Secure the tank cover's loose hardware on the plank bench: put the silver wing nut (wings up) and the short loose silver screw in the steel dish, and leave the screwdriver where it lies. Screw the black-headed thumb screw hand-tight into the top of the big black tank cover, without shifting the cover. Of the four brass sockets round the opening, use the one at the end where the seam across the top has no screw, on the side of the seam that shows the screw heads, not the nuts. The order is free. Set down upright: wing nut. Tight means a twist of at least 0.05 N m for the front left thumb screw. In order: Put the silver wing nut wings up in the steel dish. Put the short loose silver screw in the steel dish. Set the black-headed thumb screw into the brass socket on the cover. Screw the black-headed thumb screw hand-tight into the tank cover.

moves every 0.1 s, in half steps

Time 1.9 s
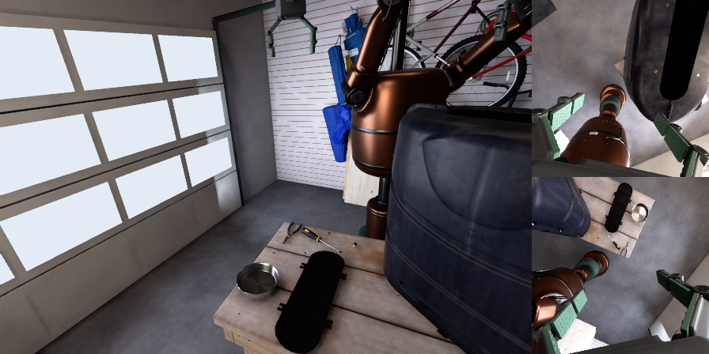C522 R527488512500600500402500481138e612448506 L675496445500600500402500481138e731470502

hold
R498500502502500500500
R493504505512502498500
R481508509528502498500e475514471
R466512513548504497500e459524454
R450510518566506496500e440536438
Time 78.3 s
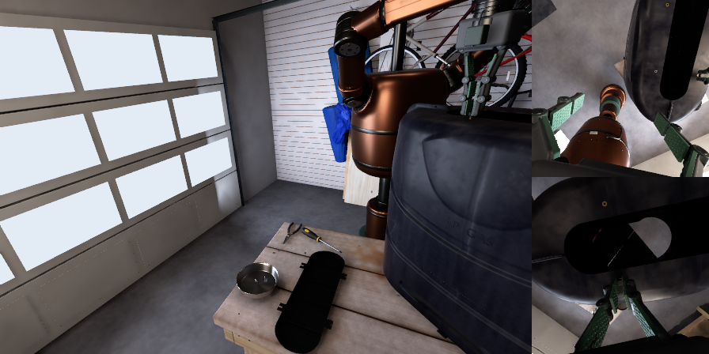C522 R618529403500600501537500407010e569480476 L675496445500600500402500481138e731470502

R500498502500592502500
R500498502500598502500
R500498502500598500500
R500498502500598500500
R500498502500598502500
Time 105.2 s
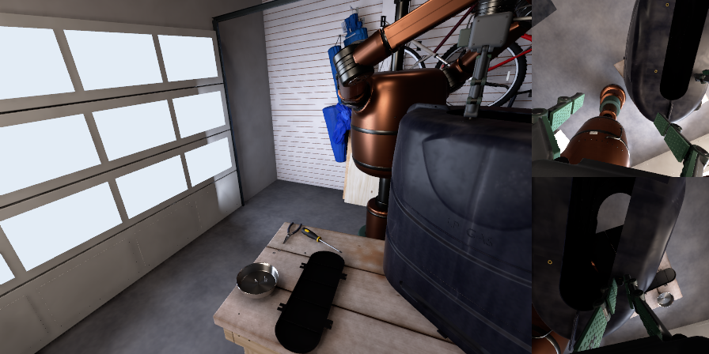C522 R618530403499600501445500417018e568502466 L675496445500600500402500481138e731470502

R500500500500448500500
hold
R500498502
hold
hold
R500500502500500500481
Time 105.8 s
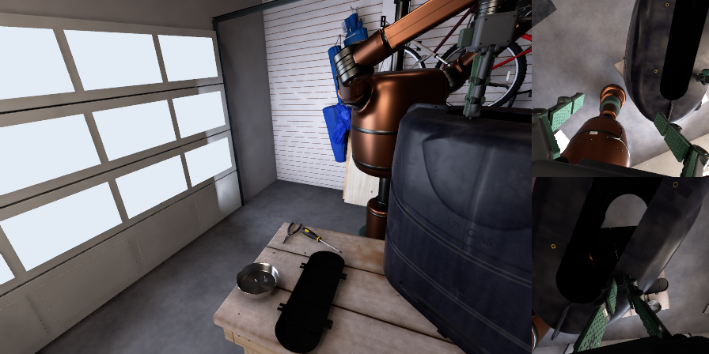C522 R618530403499600501457500410019e568502466 L675496445500600500402500481138e731470502

hold
hold
hold
hold
hold
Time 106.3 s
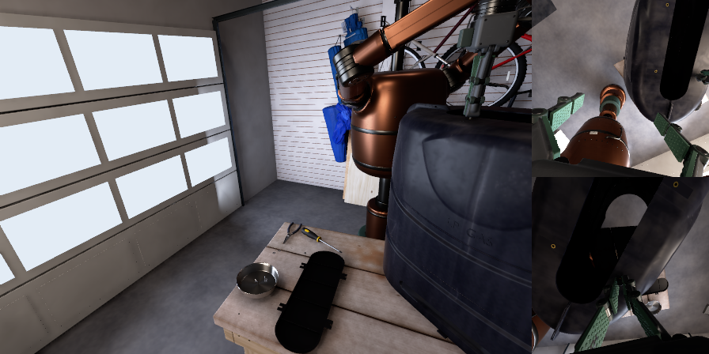C522 R618530403499600501457501410011e568502466 L675496445500600500402500481138e731470502

hold
hold
hold
hold
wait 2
R500498502500516500500
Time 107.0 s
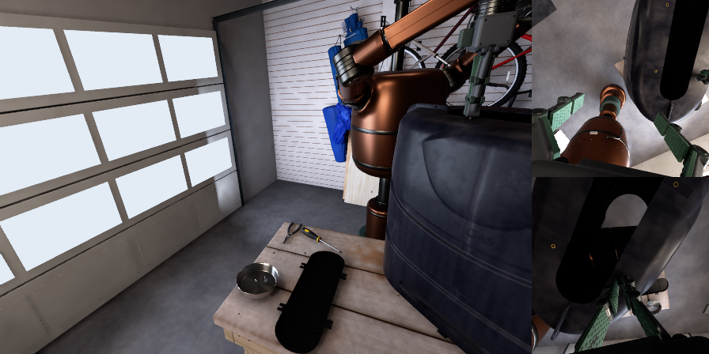C522 R618530403499600501457501410010e568502466 L675496445500600500402500481138e731470502

R500498502500546500500
R502498502500574500500
R502498502500590500500
R500498502500594500500
R500498502500596500500
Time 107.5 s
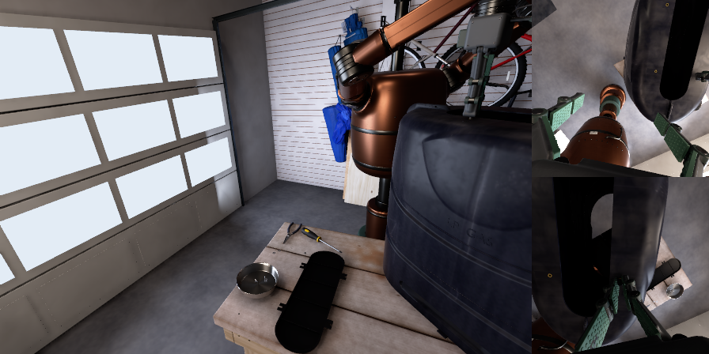C522 R618530403499600502419500441010e568501466 L675496445500600500402500481138e731470502

R500498502500596502500
R502498502500592502500
R502498502500568500500
hold
hold
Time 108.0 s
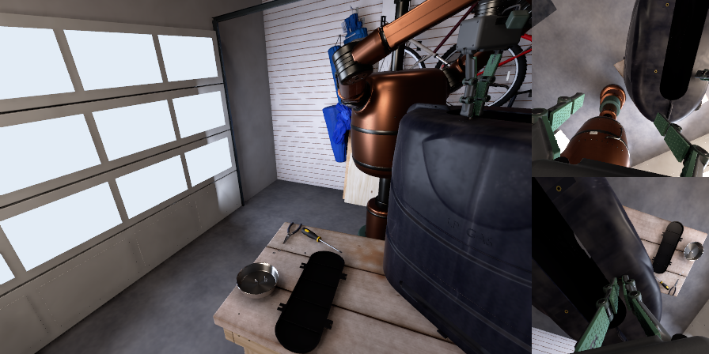C522 R618530403500600502400500494010e567501466 L675496445500600500402500481138e731470502

hold
hold
R500498502500500502514
R500498502500500500508
hold
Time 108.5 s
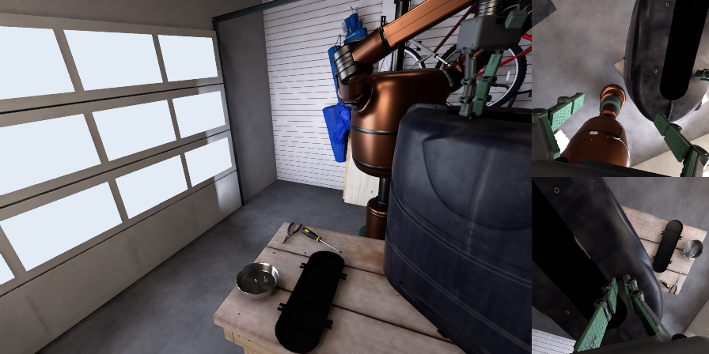C522 R618530404500600502400500495019e568501466 L675496445500600500402500481138e731470502

R500500500
hold
hold
hold
hold
Re499486506
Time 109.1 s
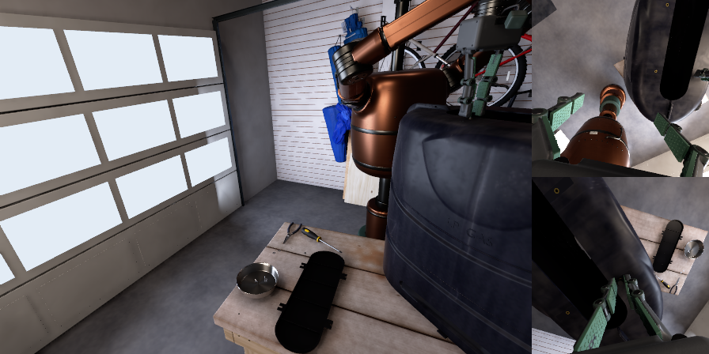C522 R618530403500600502400500495019e567501466 L675496445500600500402500481138e731470502

Re498466514
R500498502e497452521
Re498446525
Re502446524
Re506446525
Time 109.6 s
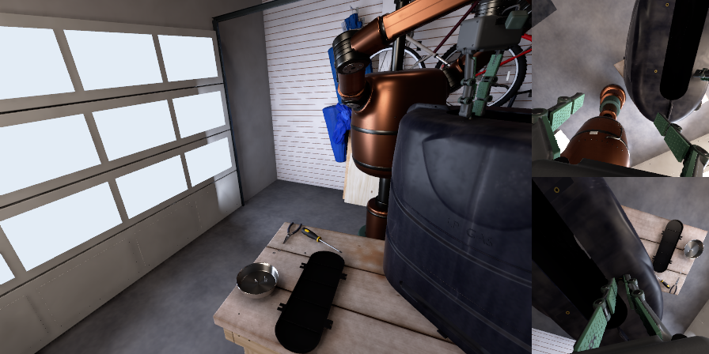C522 R618530404500600502400500495019e567492470 L675496446500600500402500481138e730470502

Re510446525
Re512448527
Re516448526
Re520450525
Re520456523
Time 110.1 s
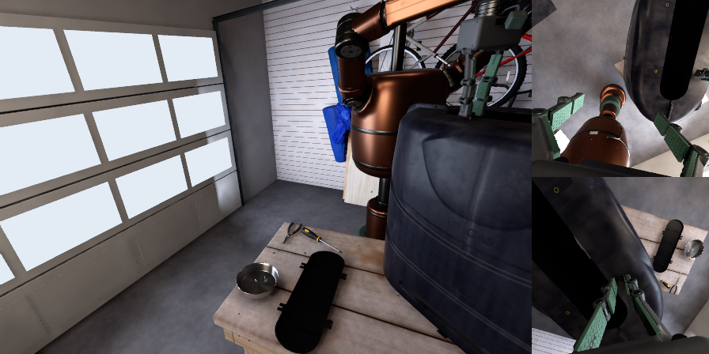C522 R618530403500600502400500495019e570481476 L675496445500600500402500481138e730471502

hold
hold
hold
hold
hold
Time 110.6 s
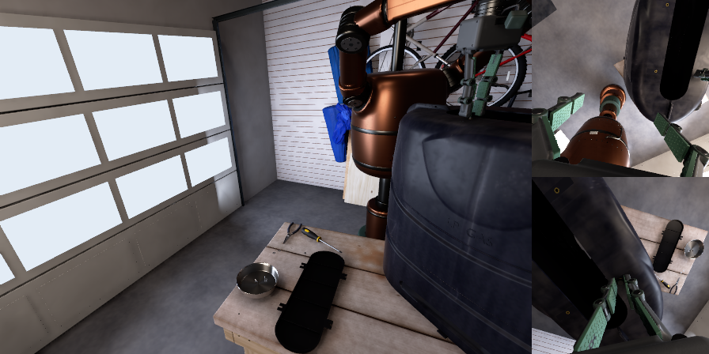C522 R618530403500600502400500495019e572477478 L675496445500600500402500481138e730471502

hold
R502498502496500503500
hold
R500500502496500501500
hold
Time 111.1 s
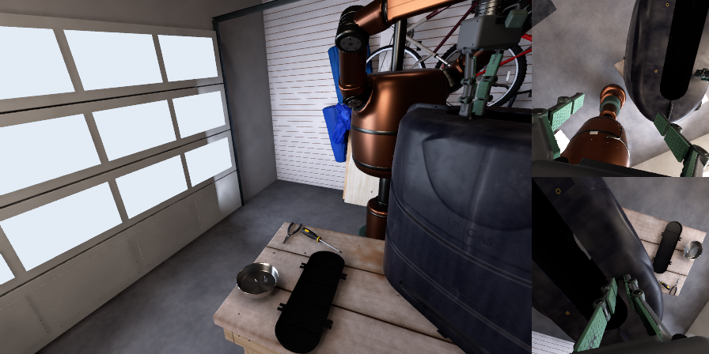C522 R618530404499600500400499495019e571477478 L675496445500600500402500481138e730471502

hold
hold
hold
R502498502500500500481
hold
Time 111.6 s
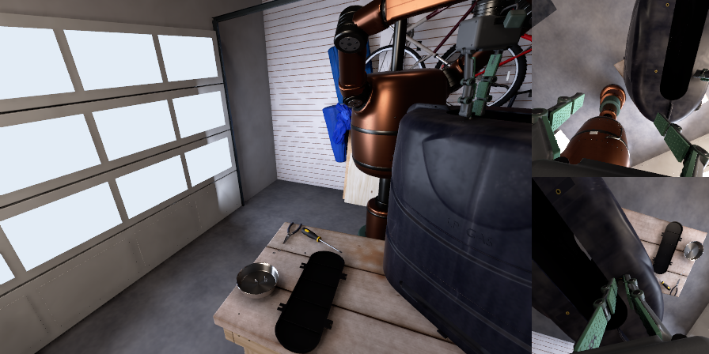C522 R618530404500600500400500495016e571477478 L675496445500600500402500481138e730471502

hold
hold
hold
hold
hold
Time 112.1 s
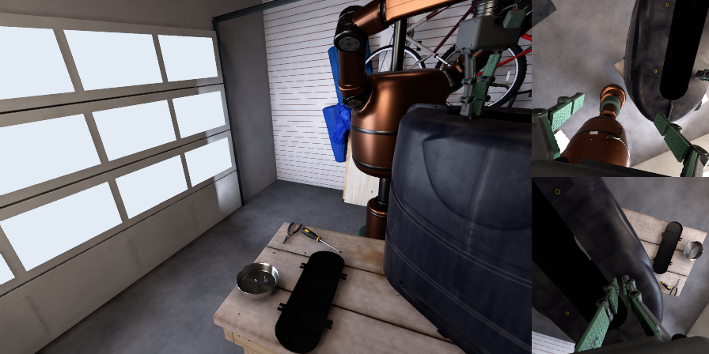C522 R618530404500600500400500495011e571477478 L675496445500600500402500481138e730471502

hold
hold
hold
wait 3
R500498502500508500500
R500498502500520500500
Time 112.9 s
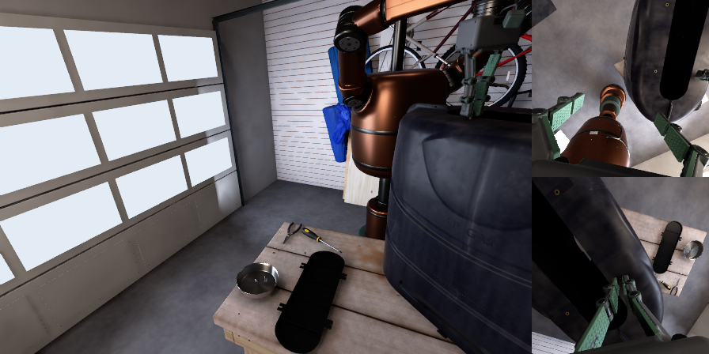C522 R618530404500600500400500497010e571477478 L675496445500600500402500481138e730471502

R502498502500530500500
R500498500500536500500
R500498500500538500500
R500498500500540500500
R500498500498540500500
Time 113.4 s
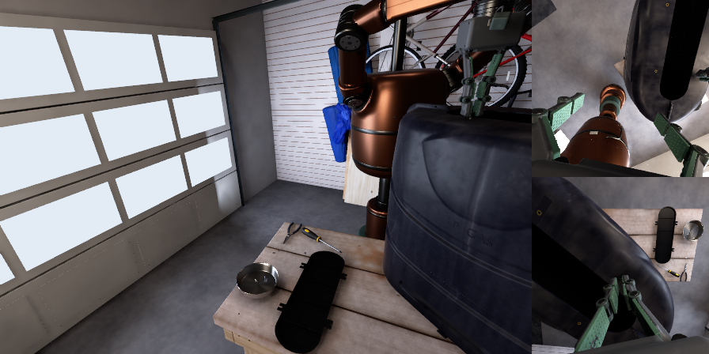C522 R618530404500600500403500524010e571476479 L675496446500600500402500481138e730471502

R500498500498540500500
R500498500500538500500
R500498500500538500500
R500498502500538500500
R500498502498540500500
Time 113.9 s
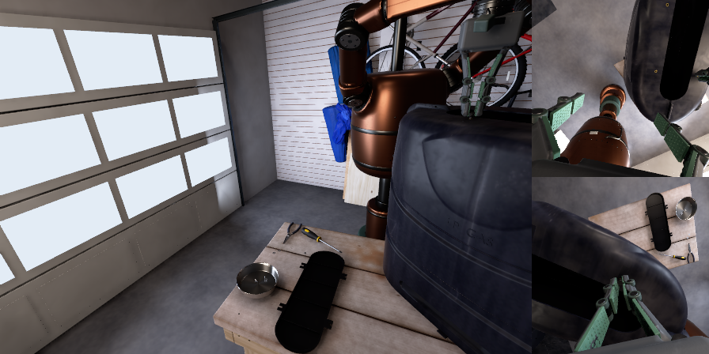C522 R618530404500600500414500551010e572475479 L675496445500600500402500481138e730471502

R500498502500540500500
R500498502500538500500
R500498502500538500500
R500498502500538500500
R500498502500540500500
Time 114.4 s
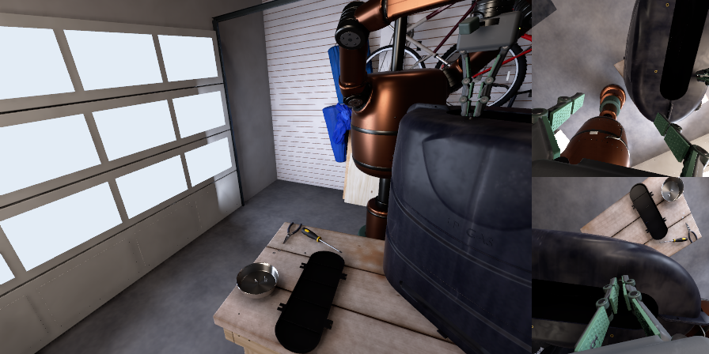C522 R618530404500600500432500574010e572474480 L675496445500600500402500481138e730471502

R500498502500540500500
R500498502500532500500
hold
hold
hold
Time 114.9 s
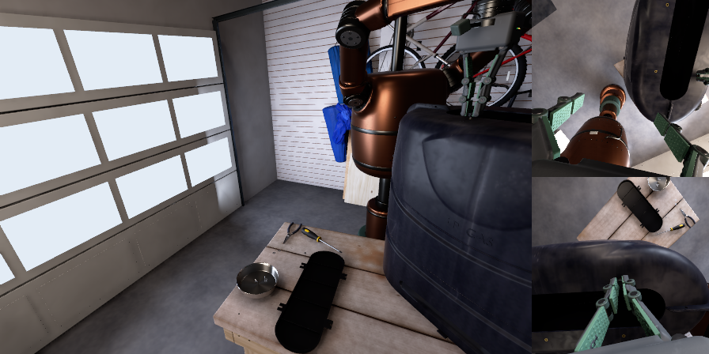C522 R618530404500600500446500584010e573473480 L675496445500600500402500481138e730471502

hold
R498498502500518500500
R500498502498548500500
R500498502498574500500
R500498502500588500500
R498498500500592500500
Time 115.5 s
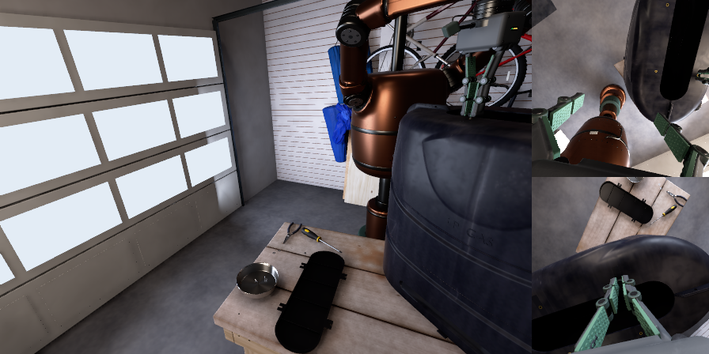C522 R618530404500600500479500598010e574472481 L675496445500600500402500481138e730471502

R498498500500592500500
R498498502500592500500
R500498500500588500500
R500498502500562502500
R500498502498534502500
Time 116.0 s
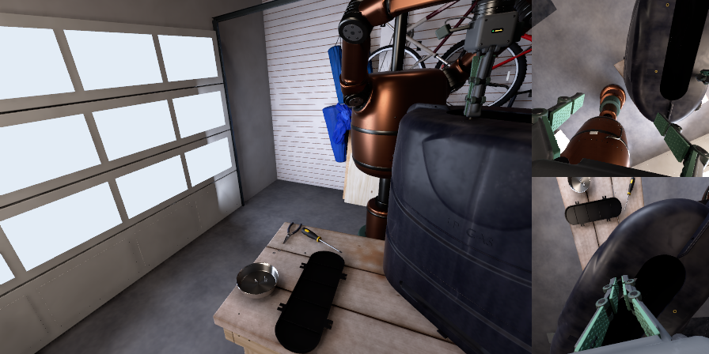C522 R618530404500600500542500591010e576470482 L675496445500600500402500481138e730471502

hold
R500498502500502500500
hold
hold
hold
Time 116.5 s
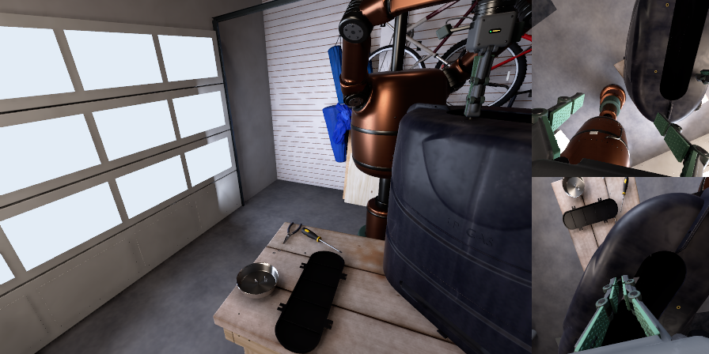C522 R618530404500600500546500589010e577470482 L675496445500600500402500481138e730471502

R500498502500500500515
R500498502500500500508
hold
hold
hold
hold
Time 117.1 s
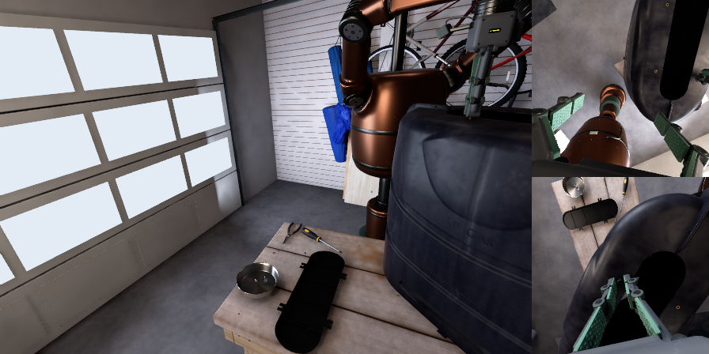C522 R618530404500600500546500589019e577470482 L675496445500600500402500481138e730471502

R500500500500476500500
R500500502500432500500
R498500502500394500500
R498500500500372500500
R498500500500366500500
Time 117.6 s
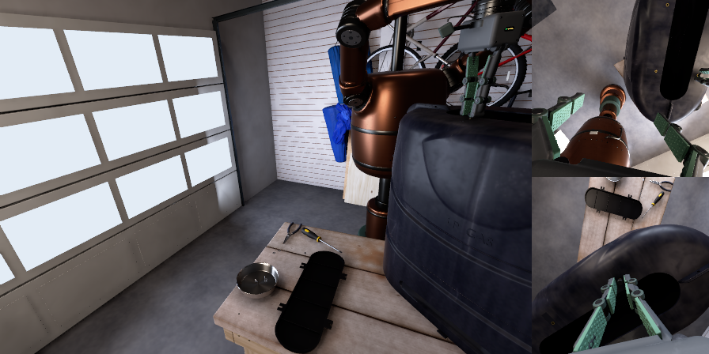C522 R618530404499600500486500599019e573473480 L675496445500600500402500481138e730471502

R500500500502364500500
R502500500502364500500
R500500500500364502500
R500500500500364500500
R498500502500362500500
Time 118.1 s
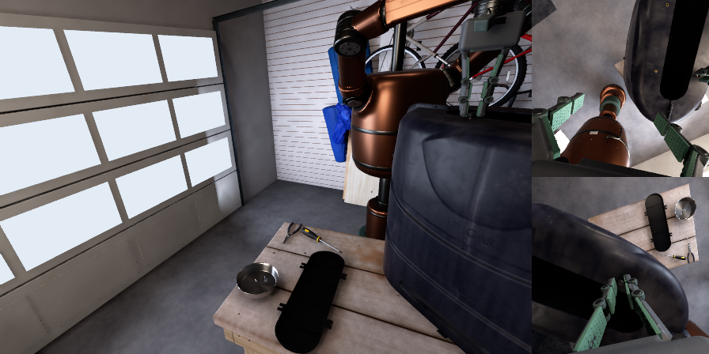C522 R618530403499600500409500540019e569480477 L675496445500600500402500481138e730471502

R500500502502362500500
R500500502500364502500
R500500500500364502500
R500500500500364500500
R500498502502364500500
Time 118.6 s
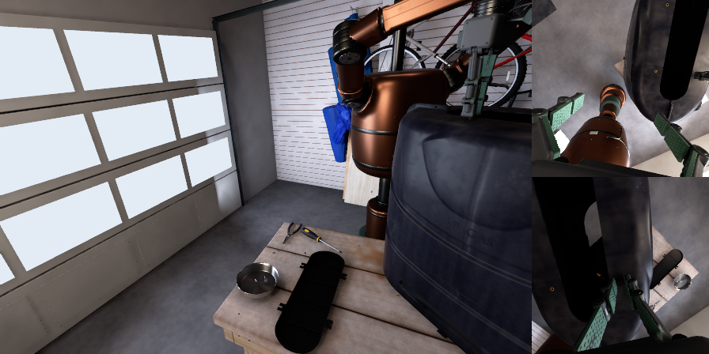C522 R618530403499600499418499443019e567486474 L675496445500600500402500481138e730471502

R500500502502374500500
R500500502500412502500
hold
hold
R500498502500498500500
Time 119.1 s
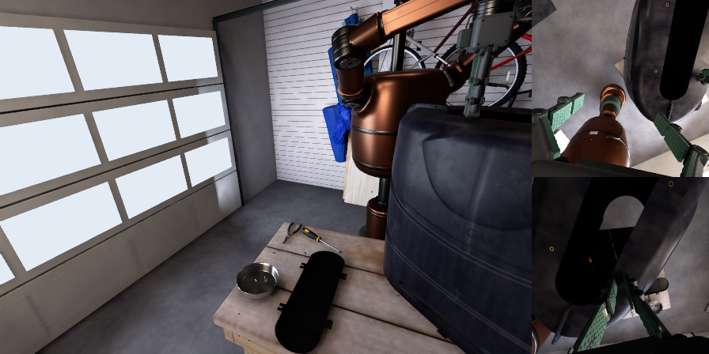C522 R618530403499600499454499411019e566489472 L675496445500600500402500481138e730471502

hold
hold
hold
R500500500
hold
R502500500500500500481
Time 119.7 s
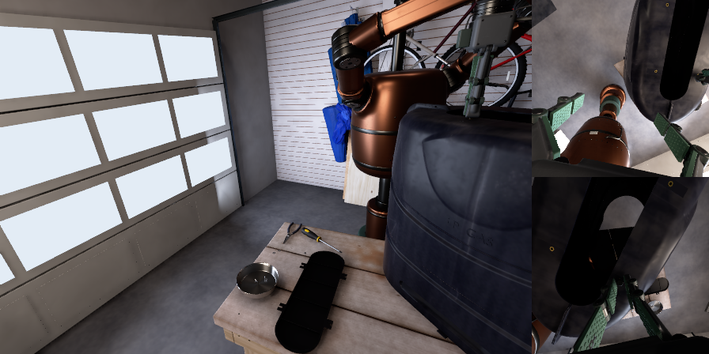C522 R618530403499600499454499411019e566489472 L675496445500600500402500481138e730471502

hold
hold
hold
hold
hold
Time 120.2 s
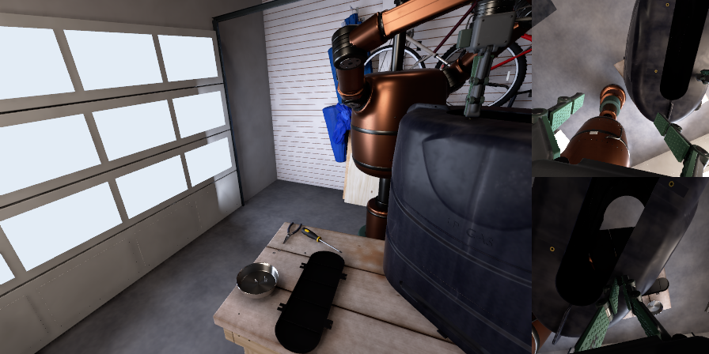C522 R618530403499600499454499411011e566490472 L675496446500600500402500481138e730471502

hold
hold
hold
hold
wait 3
R498498500500508500500
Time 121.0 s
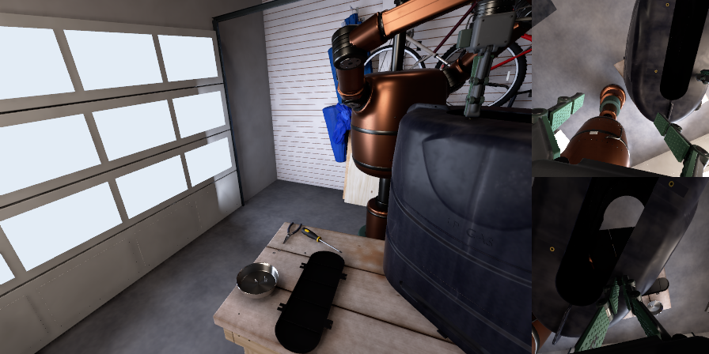C522 R618530403499600499454499411010e566490472 L675496446500600500402500481138e730471502

R498498500500536500500
R500498502500568500500
R500498502500590500500
R500498502500598500500
R500498502500586500500
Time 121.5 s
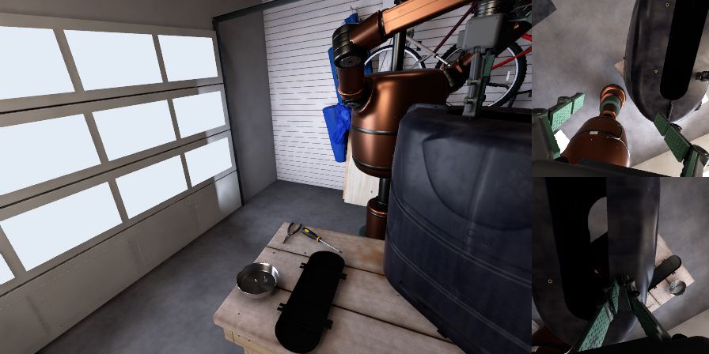C522 R618530403499600500415499447010e567488472 L675496445500600500402500481138e730471502

R500498502500564500500
R500498502498546500500
R500498502498536500500
R500498502500494500500
hold
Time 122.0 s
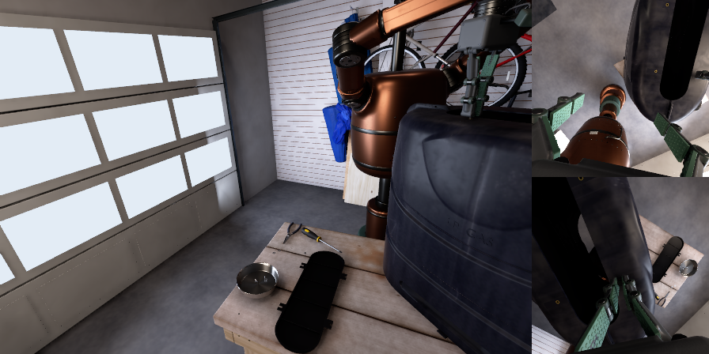C522 R618530403499600500405499468010e567488473 L675496445500600500402500481138e730471502

hold
hold
hold
R500498502500500500515
R500498502500500500508
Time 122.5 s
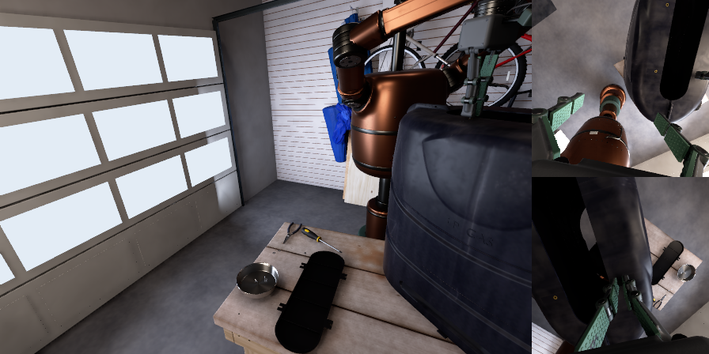C522 R618530403499600500407499464014e567488472 L675496445500600500402500481138e730471502

hold
hold
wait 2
R500500500500492500500
R500500502500458500500
R500500502500422500500
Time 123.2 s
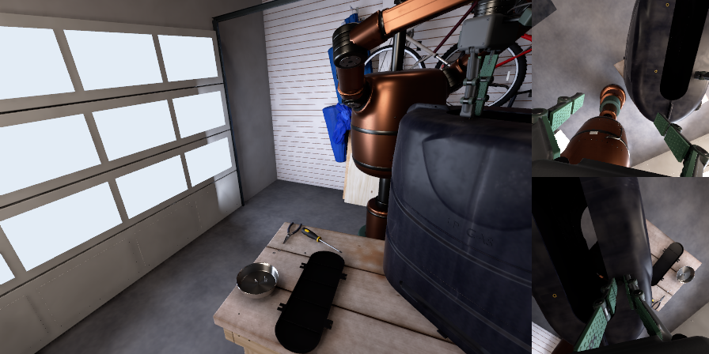C522 R618530403499600500409499458019e567489472 L675496445500600500402500481138e730471502

R500500502500396500500
R500500500500394500500
R500500500500426502500
R500500500
R500500500500488500500
